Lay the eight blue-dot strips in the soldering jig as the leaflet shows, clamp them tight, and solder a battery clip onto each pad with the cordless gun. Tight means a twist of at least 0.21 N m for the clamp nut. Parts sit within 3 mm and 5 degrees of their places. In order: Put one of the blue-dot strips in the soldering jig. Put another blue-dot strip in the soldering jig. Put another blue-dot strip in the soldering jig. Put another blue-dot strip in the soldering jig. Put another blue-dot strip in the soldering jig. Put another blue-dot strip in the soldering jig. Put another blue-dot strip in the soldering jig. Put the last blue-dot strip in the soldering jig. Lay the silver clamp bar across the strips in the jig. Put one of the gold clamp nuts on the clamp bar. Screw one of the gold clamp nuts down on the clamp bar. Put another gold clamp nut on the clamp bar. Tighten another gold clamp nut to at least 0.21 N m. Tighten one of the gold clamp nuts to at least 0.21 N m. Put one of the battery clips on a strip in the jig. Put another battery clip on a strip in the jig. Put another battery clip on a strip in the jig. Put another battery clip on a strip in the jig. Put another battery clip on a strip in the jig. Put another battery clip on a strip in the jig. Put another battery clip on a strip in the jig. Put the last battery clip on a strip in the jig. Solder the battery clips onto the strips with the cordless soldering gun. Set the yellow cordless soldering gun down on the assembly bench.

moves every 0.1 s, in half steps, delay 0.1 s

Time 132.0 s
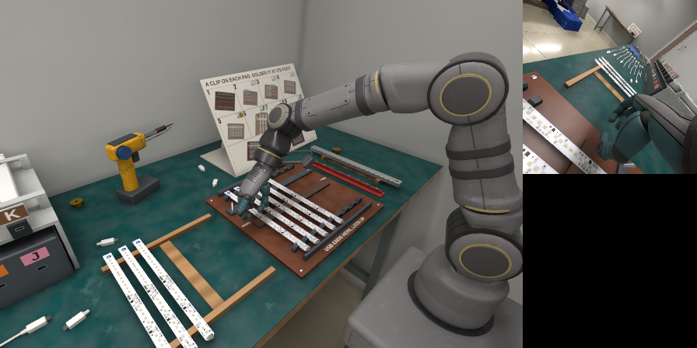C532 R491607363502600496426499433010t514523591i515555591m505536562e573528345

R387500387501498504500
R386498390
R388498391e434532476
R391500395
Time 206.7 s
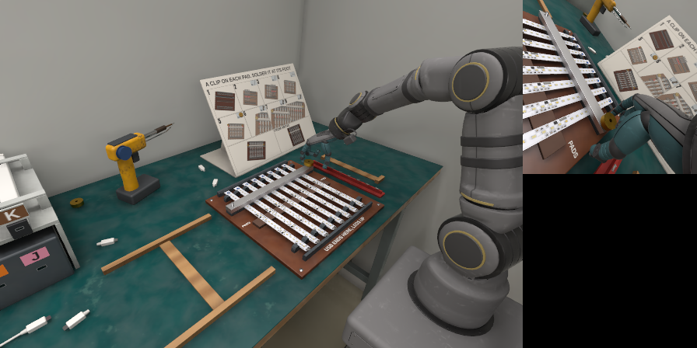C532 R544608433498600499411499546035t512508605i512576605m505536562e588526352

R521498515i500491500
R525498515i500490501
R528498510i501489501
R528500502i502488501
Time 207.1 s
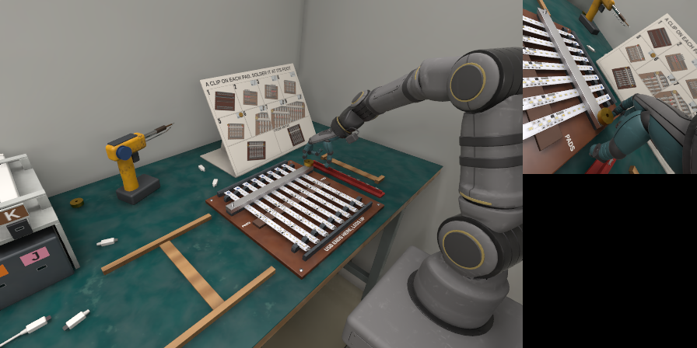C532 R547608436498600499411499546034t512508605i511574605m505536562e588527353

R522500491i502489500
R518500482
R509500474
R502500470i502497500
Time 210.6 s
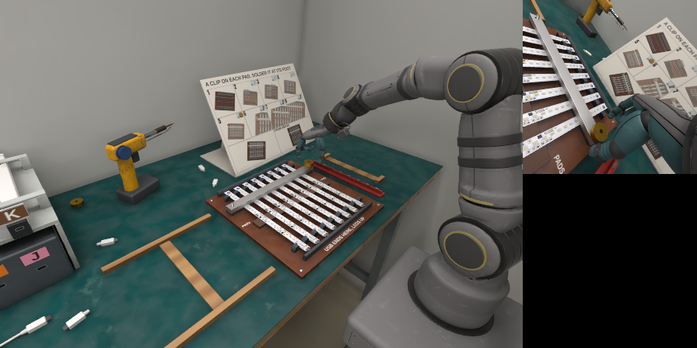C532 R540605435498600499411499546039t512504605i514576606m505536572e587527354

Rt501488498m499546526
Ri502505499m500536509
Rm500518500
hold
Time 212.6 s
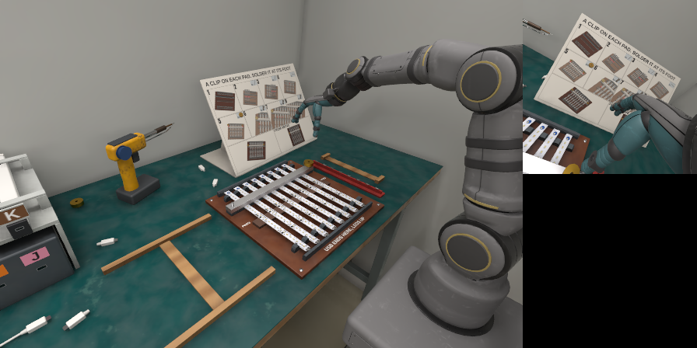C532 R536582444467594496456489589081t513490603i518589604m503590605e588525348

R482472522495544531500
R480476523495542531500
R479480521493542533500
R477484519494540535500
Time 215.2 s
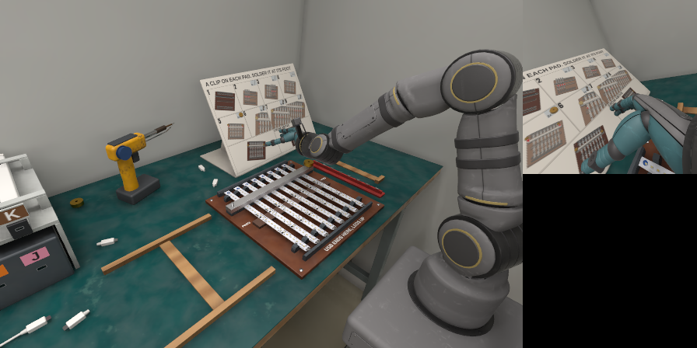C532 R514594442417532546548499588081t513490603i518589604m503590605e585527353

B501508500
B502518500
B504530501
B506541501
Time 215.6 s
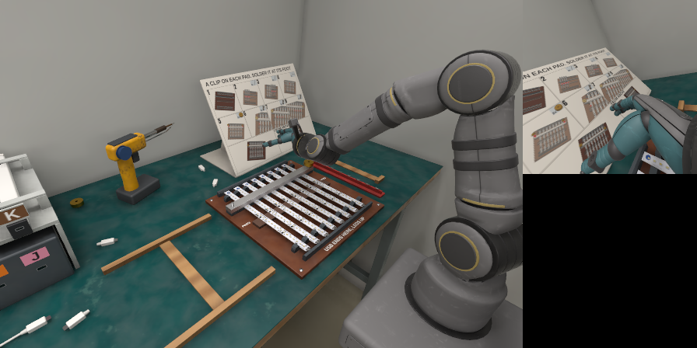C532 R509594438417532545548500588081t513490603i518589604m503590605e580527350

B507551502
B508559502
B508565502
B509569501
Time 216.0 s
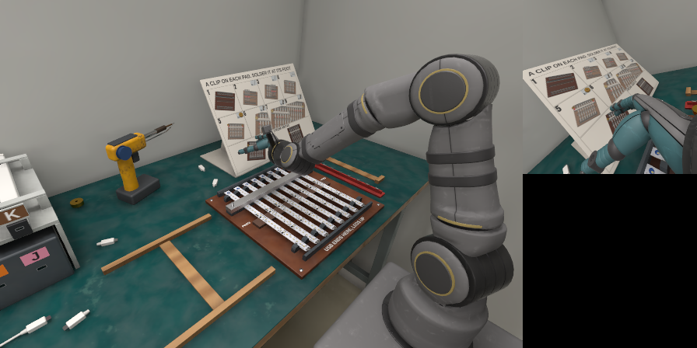C532 R490594425417532545547499588081t513490603i518589604m503590605e561527337

B509572502
B510573502
B509571502
B509567502
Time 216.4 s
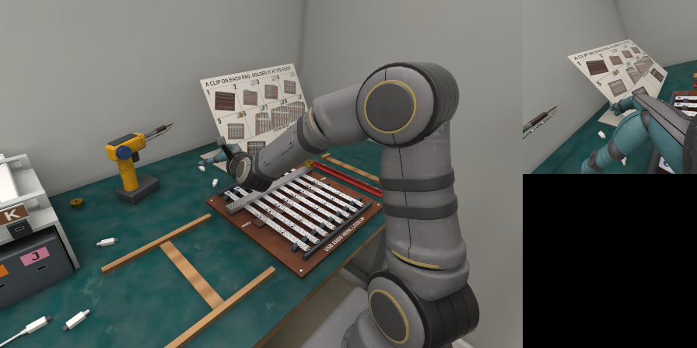C532 R465594408417532545547499588081t513490603i518589604m503590605e537527320

B508562502
B507555501
B506546501
B505536501
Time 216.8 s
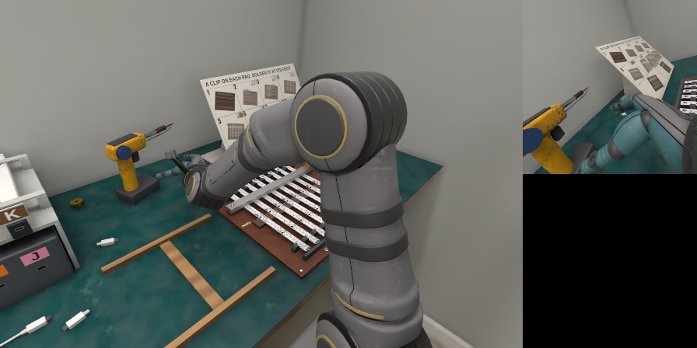C532 R446594394417532544547499588081t513490603i518589604m503590605e518527307

B504525501
B502514500
hold
hold
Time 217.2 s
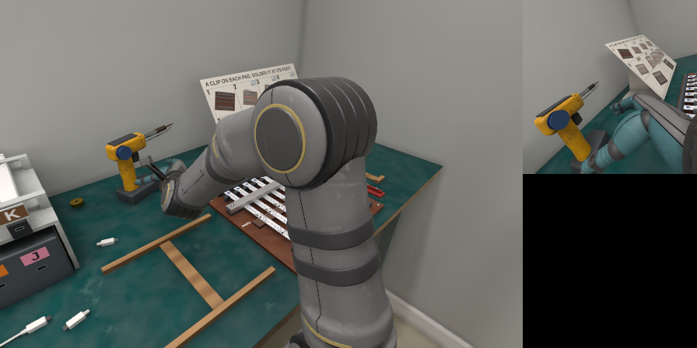C532 R440594390416532544547499588081t513490603i518589604m503590605e512527303

hold
hold
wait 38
R493504506t500505501i500498500m500498500
R484508511t500510501i500493501m500492500
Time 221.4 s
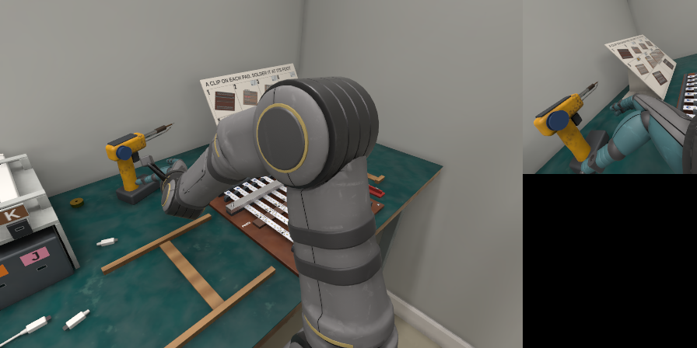C532 R440594390416532544547499588081t513490603i518589604m503590605e512527303

R472514517i500491501m500487500
R463516522t499508501m500494501
R456520528i500494500m500494500
R452522529t500507500i500497500m500499500
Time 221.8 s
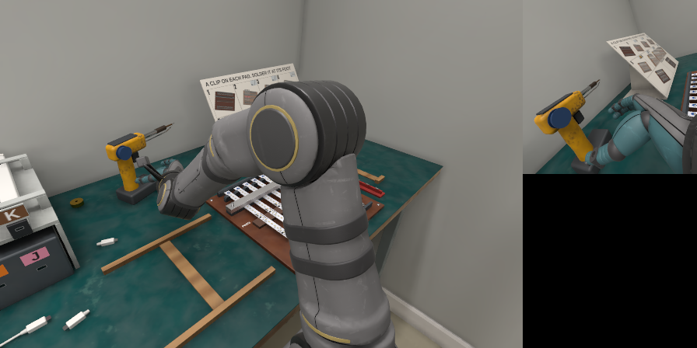C532 R436596393416533544547499588067t513500604i518580605m503580605e509530308

R450524529t501516500i500491501m500495500
R450524529t500502500i500497500m500499500
R448524528t500496500i500501500
R450524527i500503500
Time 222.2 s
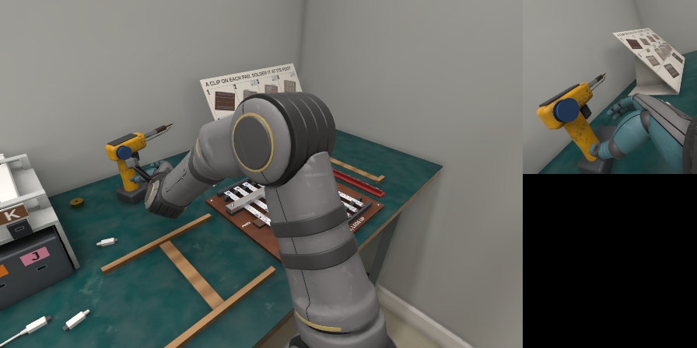C532 R429599397416533544547499588053t513509605i518574606m503576605e504535314

R451522525i500502500
R455518524
R462514520
R471510515
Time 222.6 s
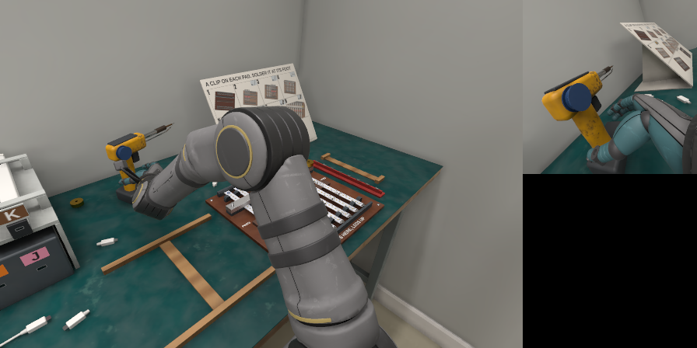C532 R421603401416533544547499588062t513502605i518576606m503577605e500540319

R482506510
hold
hold
hold
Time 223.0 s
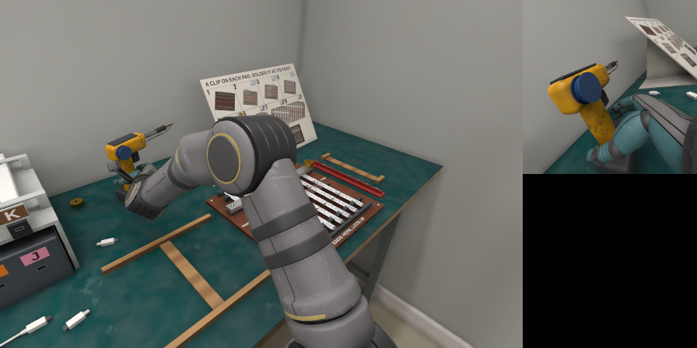C532 R418604403416532544547499588062t513502605i518576606m503577605e498542320

hold
Rt500504500i500496500m500495500
hold
Rt500504500m500495500
Rt500504500i500496500m500495500
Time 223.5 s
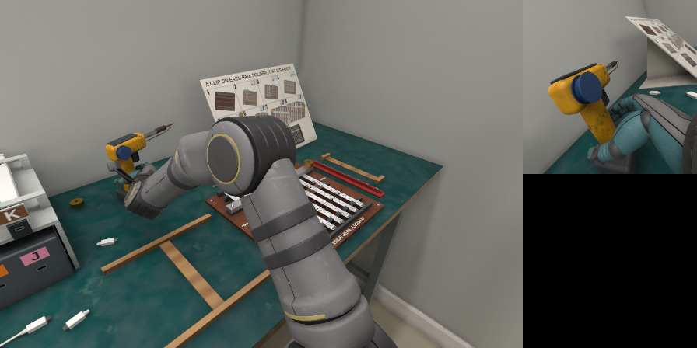C532 R418604403416532544547499588055t513506605i518573606m503573605e498542320

Rt500504500i500496500m500495500
Rt500504500i500496500m500495500
Rt500504500i500496500m500495500
Rt500504500i500496500m500495500
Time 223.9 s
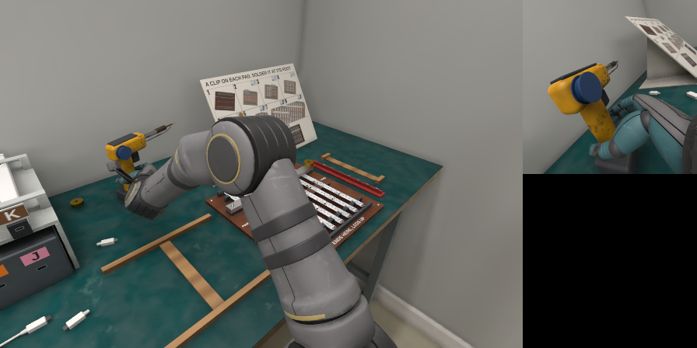C532 R418604403416532544547499588045t513510605i518568606m503567605e498542320

Rt500504500i500495500m500495500
Rt500504500i500495500m500495500
Rt500504500i500494500m500495500
Rt500504500i500494500m500495500
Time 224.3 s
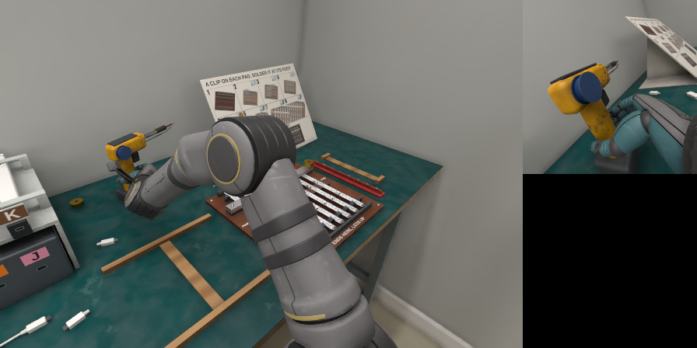C532 R418604403416532544547499588035t513514605i518563606m503561605e498542320

Rt500505500i500494500m500499500
Rt499500500i500494500
Rt500510498i500493498m500496498
Rt501521494i500486495m500491497
R500496500t503530490i499481493m500489496
R502488499
R505478503t503529490i499480493m501488496
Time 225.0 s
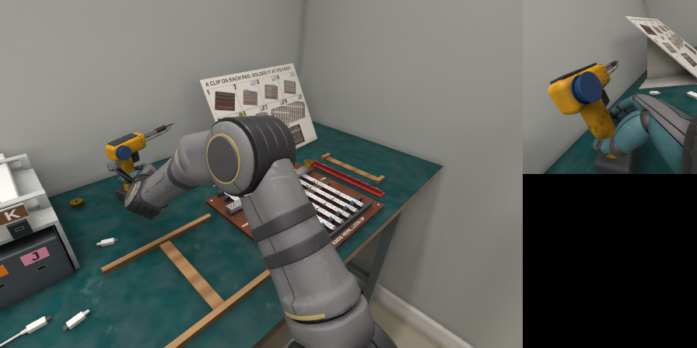C532 R418604403416533544547499589029t513518604i518558605m503560605e498542320

R511468509
R521466521
R534474532
R542484537
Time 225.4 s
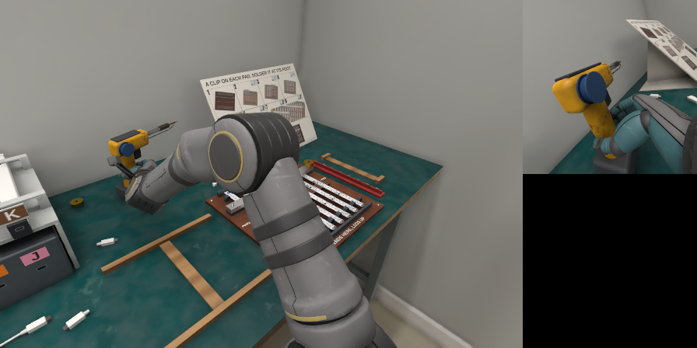C532 R419600404416533544547500588029t513518604i518558605m504559605e499540319

R547490540
R542496536
R533502528
R522504518
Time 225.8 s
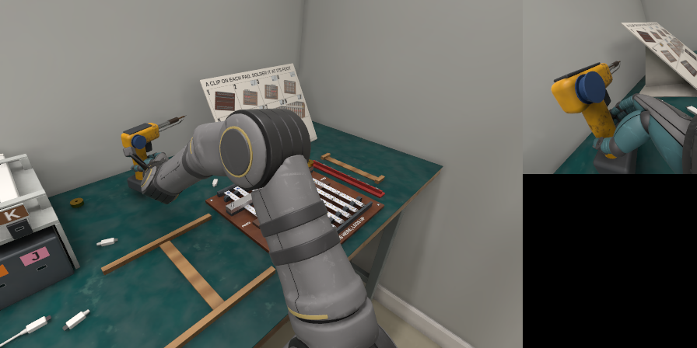C532 R426599410416533544547500589029t513518604i518558605m504559605e503540320

hold
hold
hold
hold
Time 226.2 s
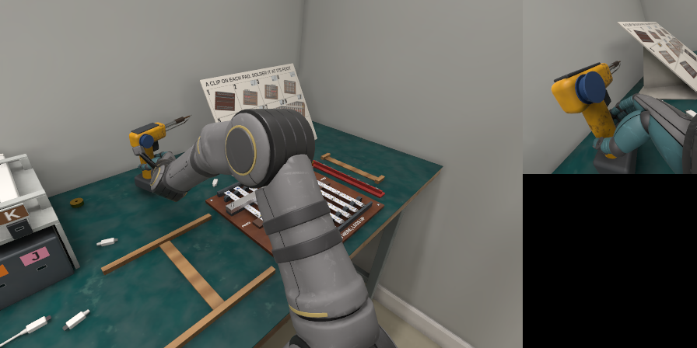C532 R428600412416533544547500589029t513518604i518558605m504559605e503540321

R500500500501500498500
R500504500501498496500
R500508500500498494500
R500510500498496494500
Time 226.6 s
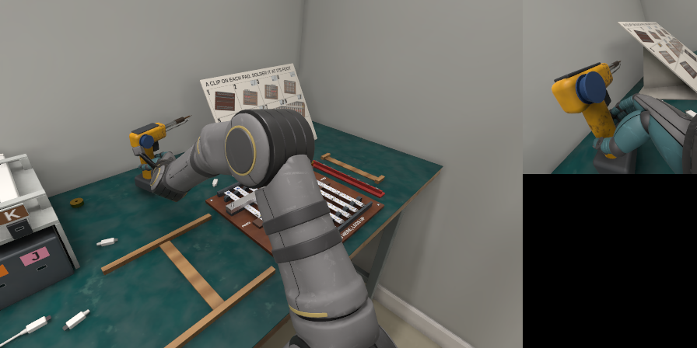C532 R428600412417533544546499589029t513518604i518558605m504559605e503540321

R500512500498496494500
R500510500
R502508501
R502506501
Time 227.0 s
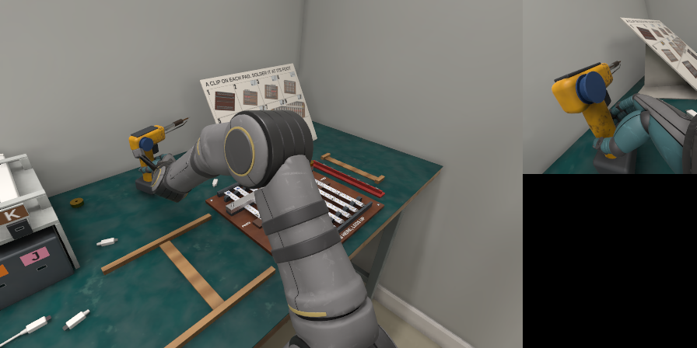C532 R428602412417536542545499590029t513518604i518558605m504559605e503541322

R502506499
R500506500
R500506500
hold
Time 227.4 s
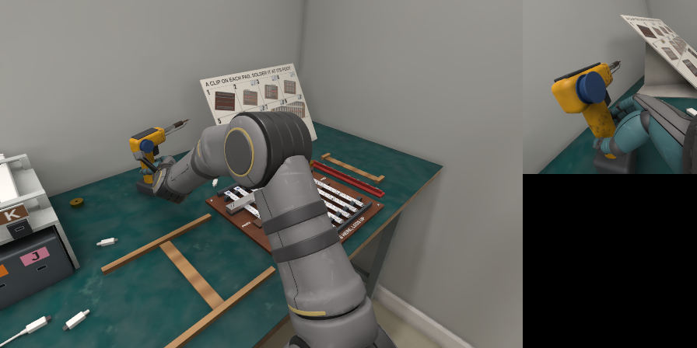C532 R428604412417536542544498590029t513518604i518558605m504559605e503541322

R502502499
R502498499
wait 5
Rt502519495i499487496m500493498
Rt500505499i500497499m500498499
Rt500499500i500501500m500501500
Rt500499500i500501500m500501500
Rt500498500i500502500m500502500
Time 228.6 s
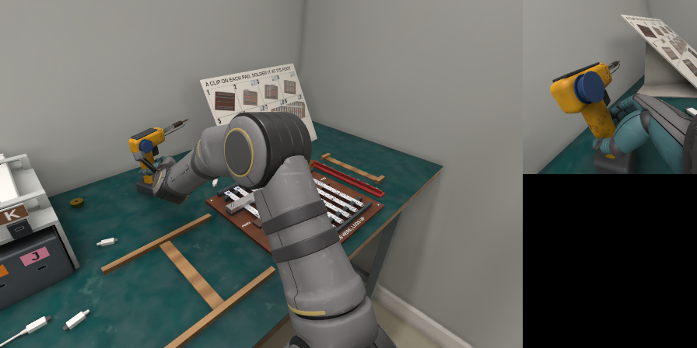C532 R428604412417536542544498590034t513515605i518561605m504561605e503541322

Rt500498500i500502500m500502500
Rt500494500i500507500m500507500
Rt500490500i500511500m500512500
Rt500486500i500516500m500516500
Rt499487500i500514500m500514500
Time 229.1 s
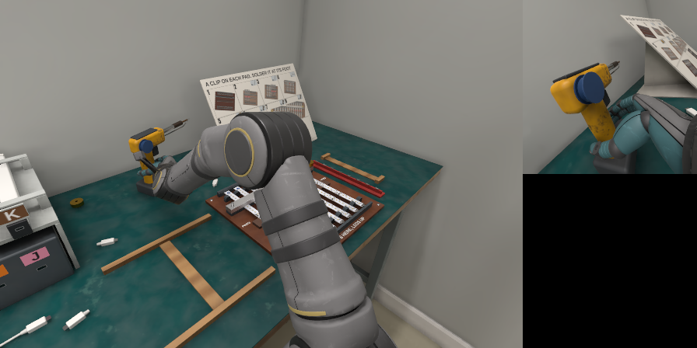C532 R428604412417536542544498590053t513506605i518572606m504573605e503541322

Rm500508500
hold
R504498499t500499500
R517492493
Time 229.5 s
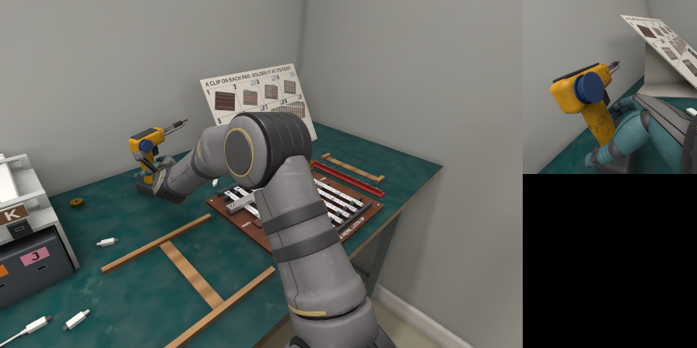C532 R428604412417536542544498590070t512497605i518580605m504580605e503541322

R534484480
R552476457499498498500
R557472433501494496500
R540482409501482489500
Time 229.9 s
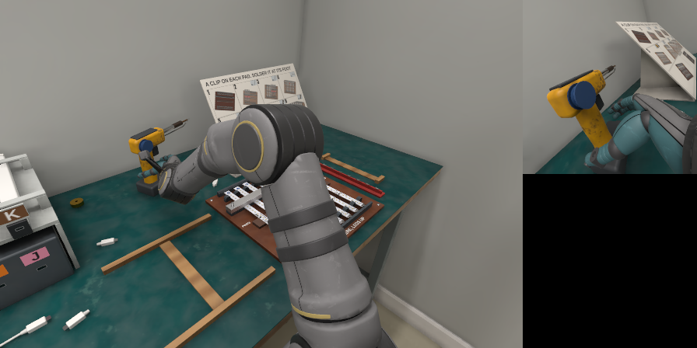C532 R434601407417537541544498590070t513498605i518580605m504580605e507536317

R510496395501468483500
R477510388500458479500
R449520392499454475500
R424524412501452475500
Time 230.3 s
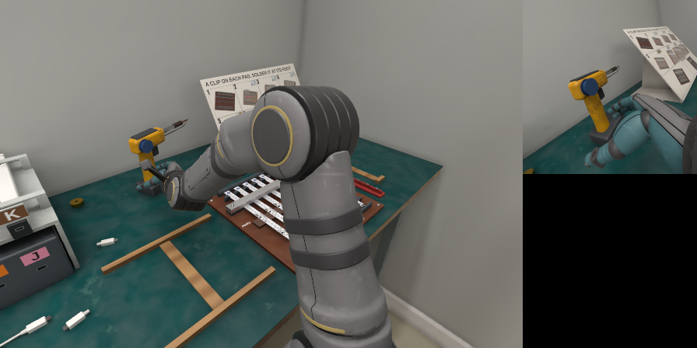C532 R433601390414544527527494596070t513498605i518580605m504580605e512530310

R402528437501452475500
R382530468501452475500
R369530493501452477500
R360528514501454477500
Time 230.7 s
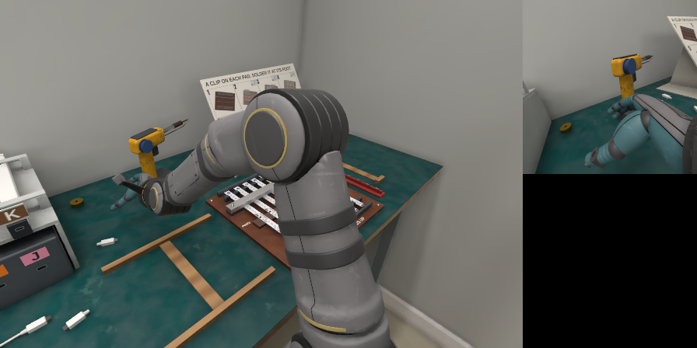C532 R417606382417556505501492600070t513498605i518580605m504580605e507534314

R361526531501454477500
R369520545501456477500
R388516552501460481500
R415510550502468485500
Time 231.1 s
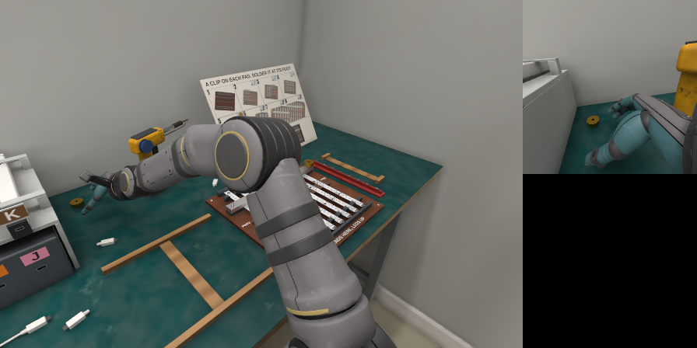C532 R396610386426566487476493597070t513498605i518580605m504580605e498547325

R441508540501478489500
R468504526
hold
hold
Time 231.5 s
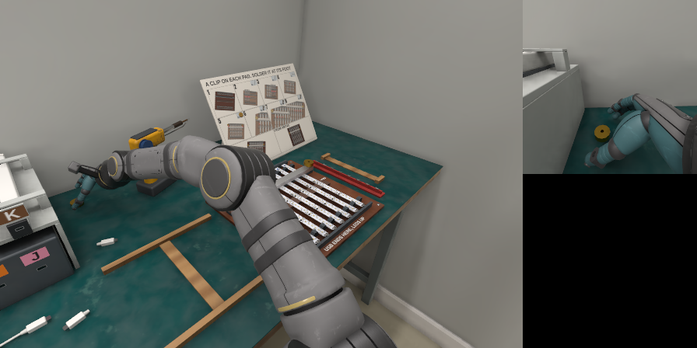C532 R389611391431569480466494594070t513498605i518580605m504580605e493558330

R499498502
hold
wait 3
Rt500499500i498502500m500493499
Rt500496500i497505500m500476491
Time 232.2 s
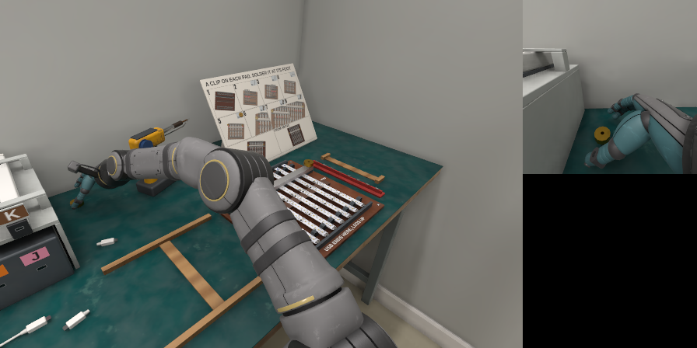C532 R389611391431569480466494594070t512497605i518581605m504579605e493558330

Rt500493499i496507499m501460473
Rt500493498i496506498m501464462
Rt500496499
Rm501494484
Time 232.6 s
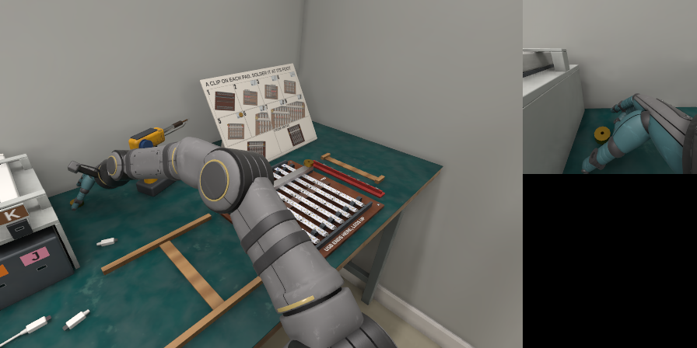C532 R389611391431569480466494594059t513490603i513587605m505538570e493558330

Rt500499500m500498494
Rm500500496
Ri500499500
R501500502t500506501i500494500
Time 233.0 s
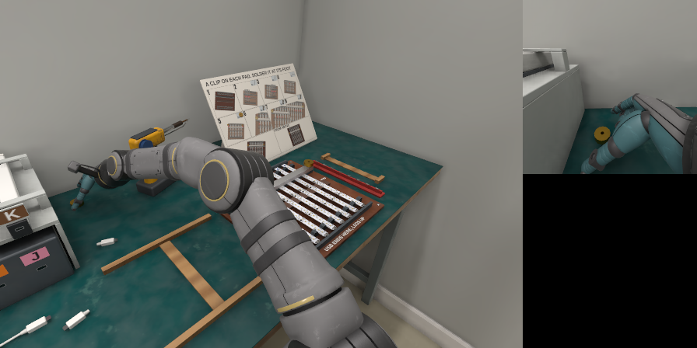C532 R389611391431569480466494594058t512490603i513585605m505536563e493558330

R497504503t500511501i500489500
R492508507t500512501
R486512508t500513500i500491499
R486516508t500512500i500495500
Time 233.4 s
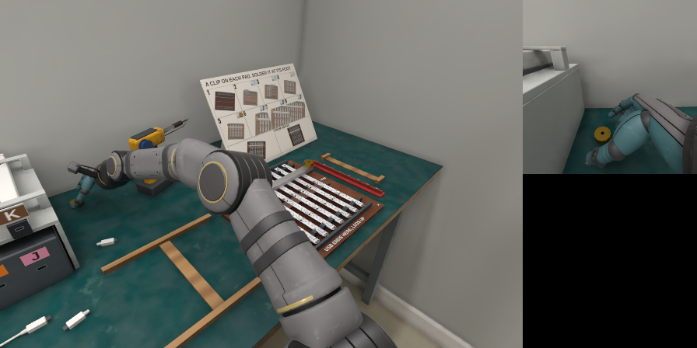C532 R388612392431569480466494594040t513502605i513573605m505537563e491560330

R488520508t500505500i500495500
R491524505t500504500i500497500
R495524504t500502500i500496500m500500499
R498522501t501515498i501484498m500500498
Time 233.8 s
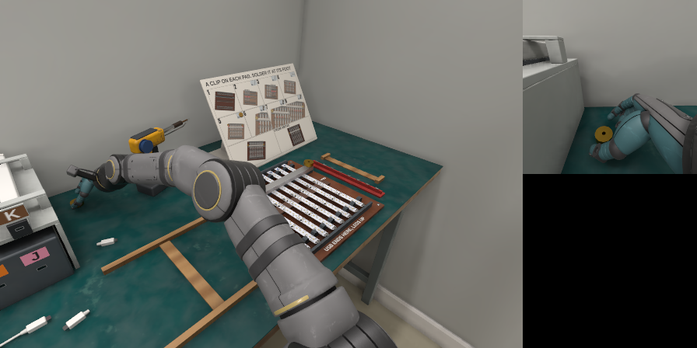C532 R386616393431569480466494594031t512509605i513568605m505537563e489564331

R500516500t501500500i500498500m500500499
R500512500t500499500i500503500
R501506502m500500501
hold
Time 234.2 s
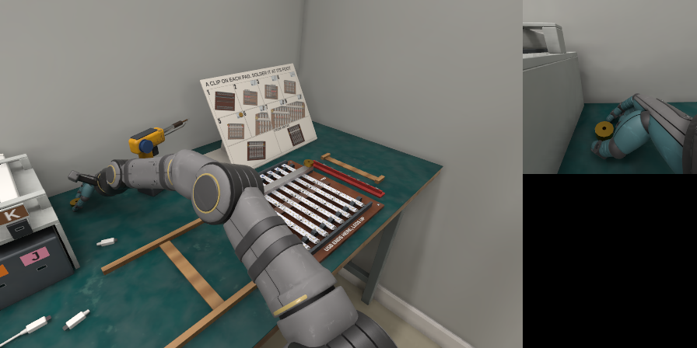C532 R386618393431569480466494594027t513511604i513566605m505537562e489565331

hold
Rt500502500
Rt500506500i500495500
hold
Rt500505500
Rt500504500i500496500
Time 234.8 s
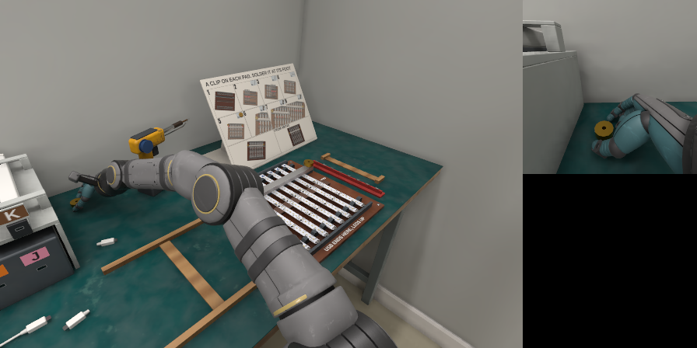C532 R386618393431569480466494594022t513516604i513564605m505537562e489565331

Rt500504500i500496500
Rt500504500i500496500
Rt500504500i500496500
Rt500504500i500496500
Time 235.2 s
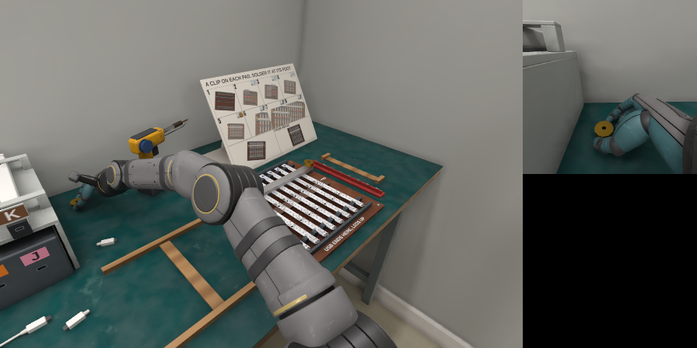C532 R386618393431569480466494594016t513519605i513560605m505537562e489565331

Rt499500500i500496500
Rt500502500i500499500
Rt500507498i500494498m500500499
Rt501512497i501490497m500500497
Rt501513497i501489497
Ri501489497m500500497
R502490499m500500497
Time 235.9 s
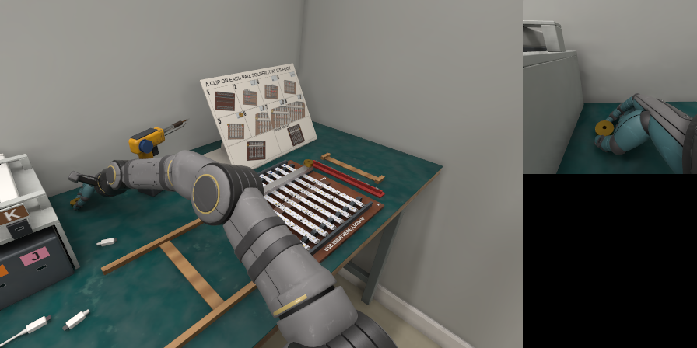C532 R386618393431569480466494594012t513522604i513557605m505537559e489565331

R506478498
R514458492499502498500m500500497
R526440484499508496500
R545424468495516491500
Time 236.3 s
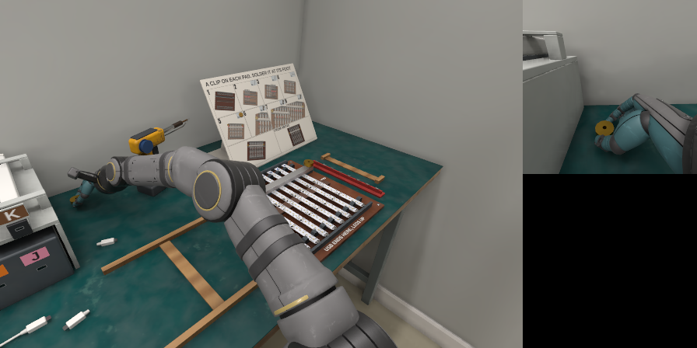C532 R387614392431570480467494594012t513522604i512557605m505537556e490560330

R568414455494526487500m500500498
R589410440494532485500
R600408431493536483500
R609410424492526488500m500501498
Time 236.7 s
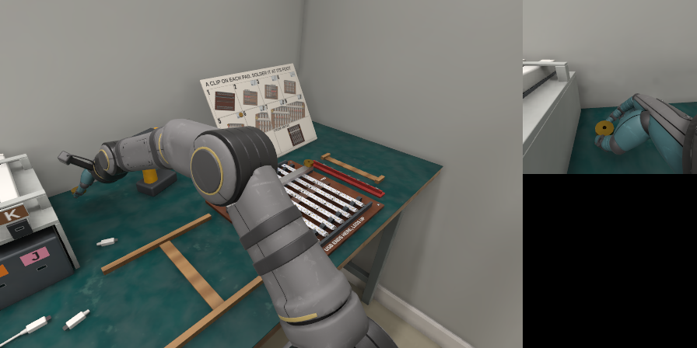C532 R399601384434574488480498598012t513522604i512557605m505537554e494541315

R612414419491510492500
R613422416493494496500
R612428414493482498500
R609432409496476499500
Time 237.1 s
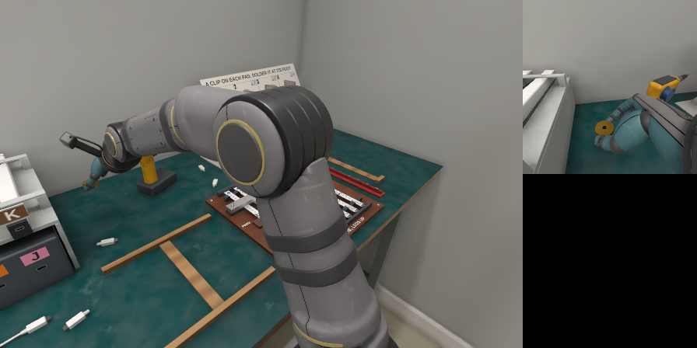C532 R416588372435575487483502599013t513522604i512557605m505538553e508527301

R608434407496474499500
R608438407496472499500
R613440410496472501500
R616454432497466503500
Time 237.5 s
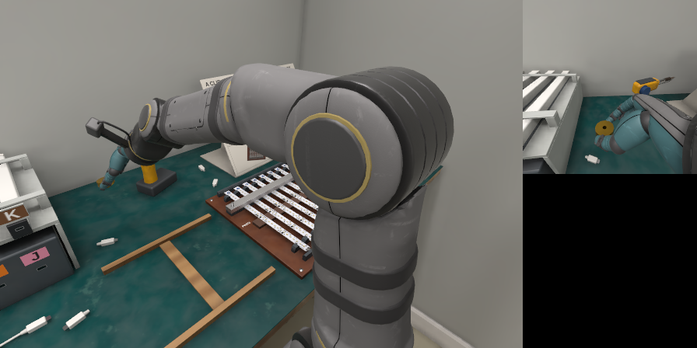C532 R433579357437575478471504596013t513522604i512557605m505538553e520522284

R619476465497460505500
R617506509500452506500
R613534550500448508500t500512497
R611554578503448510500
